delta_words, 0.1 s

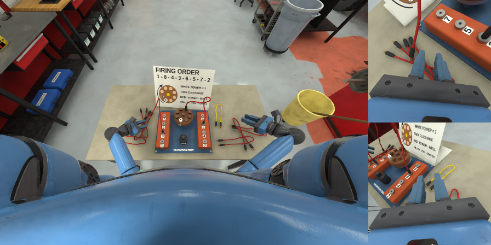R 348 611 339, -61 44 66, 73 0 68, 23. L -271 749 373, 47 65 59, 56 30 -77, 24. Base. Head 0 63. Camera 832, 0 89 45, 100 0 0

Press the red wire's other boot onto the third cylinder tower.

R right 0 L left 23 up 1 away 17 ccw 5 tipleft 11 B500500500
